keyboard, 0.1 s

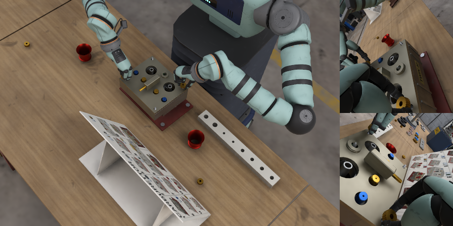R -78 1215 850, 0 100 0, 57 0 -82, 7, tips 13 25 104, 13 51 105, 5 38 53. L 116 1213 822, 0 100 0, 92 0 -40, 7, tips 13 -24 104, 13 -51 106, 5 -38 52. Base. Camera 2143, 5 86 50, 100 -6 0

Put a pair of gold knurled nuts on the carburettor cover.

R> f1 w1 x7 L> x7
